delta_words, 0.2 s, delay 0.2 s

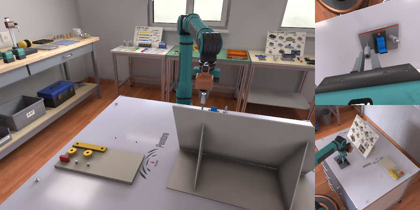R 208 391 840, 0 100 0, 96 0 -29, 19. Base. Camera 520, 0 47 88, 100 0 0

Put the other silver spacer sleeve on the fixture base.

R right 1 down 51 tipaway 0 close 10 B500500500
